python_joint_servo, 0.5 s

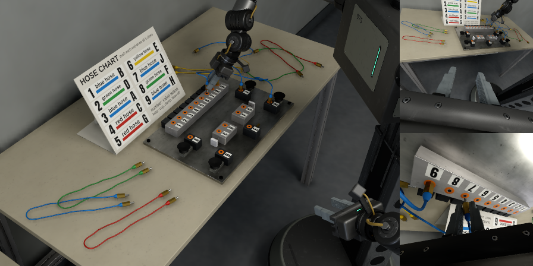R joints 84 63 -122 115 -30 -38 125, 496 -401 87, 50 0 -86, 1 100 0, 13. L joints 129 101 -122 111 -58 44 -132, 385 435 330, 30 -81 -50, -94 -34 0, 40. Torso joints 870. Base. Camera 825 1119 1232, -14 -73 -67, -98 18 1
right.servo_j([1.459, 1.106, -2.134, 2.005, -0.522, -0.659, 2.179])
right.gripper.move(0.013)
left.servo_j([2.248, 1.762, -2.136, 1.938, -1.011, 0.765, -2.312])
left.gripper.move(0.040)
torso.move(0.870)
base.move(0.000, 0.000, 0.000)

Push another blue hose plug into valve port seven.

right.servo_j([1.427, 1.090, -2.135, 1.980, -0.491, -0.669, 2.160])
right.gripper.move(0.000)
